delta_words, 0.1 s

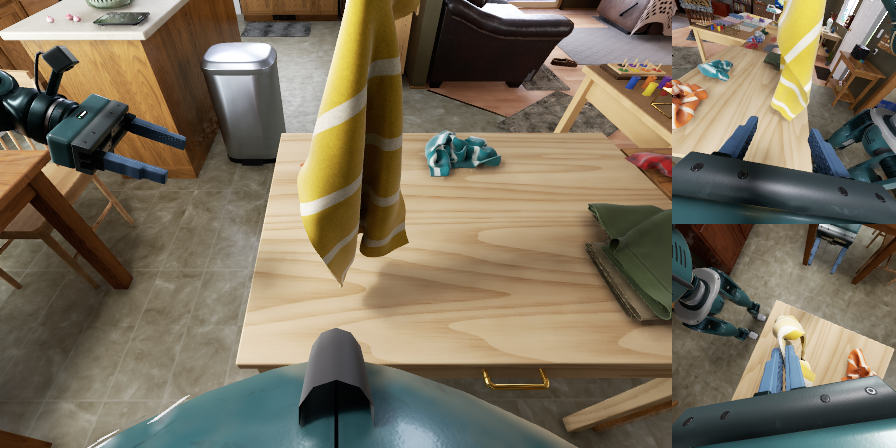R 54 63 392, -36 91 -20, -58 -6 81, 6. L -246 284 388, 91 42 0, 0 0 -100, 70. Base. Head 0 48. Camera 1420, 0 74 67, 100 0 0

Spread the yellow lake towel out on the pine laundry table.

R left 2 down 2 near 3 tipaway 2 ccw 6 tipright 3 open 1 L right 0 B500500500 E500500
